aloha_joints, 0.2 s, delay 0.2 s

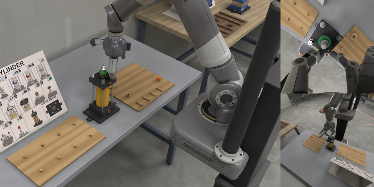R joints -29 28 -36 111 7 56 23, 559 0 219, -1 0 -100, 56 -83 -1, 19, tips 0 -22 176, 30 123 159, 0 20 178, -30 121 160. Torso joints 830. Base. Camera -253 967 1101, 44 -65 -62, -78 -62 10
[-0.511, 0.494, -0.622, 1.933, 0.122, 0.980, 0.394, 0.12, 0.000, -0.022, 0.176, 0.030, 0.123, 0.159, 0.000, 0.020, 0.178, -0.030, 0.121, 0.160, 0.830, 0.000, 0.000, 0.000]

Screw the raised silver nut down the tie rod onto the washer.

[-0.354, 0.454, -0.426, 1.932, 0.006, 0.949, -0.357, 0.05, 0.000, -0.016, 0.176, 0.030, 0.125, 0.156, 0.000, 0.015, 0.178, -0.030, 0.124, 0.157, 0.831, 0.000, 0.000, 0.000]
